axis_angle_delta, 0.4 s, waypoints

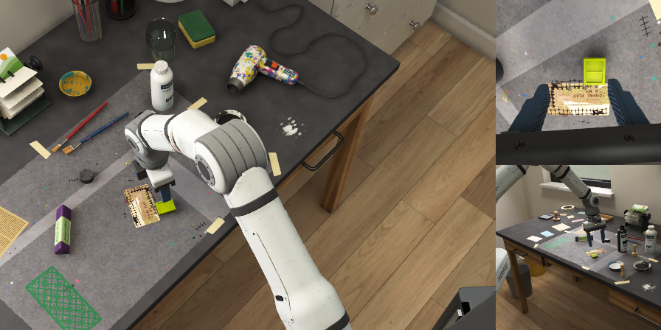R 354 -527 839, -9 -6 -99, -36 93 -2, 63. Camera 326 415 2415, -9 -53 -84, -100 7 6

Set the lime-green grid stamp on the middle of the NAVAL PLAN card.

position: -1.0 1.2 -3.7; rotation: 0.47 -0.82 -0.33 6.4; gripper: 5.3
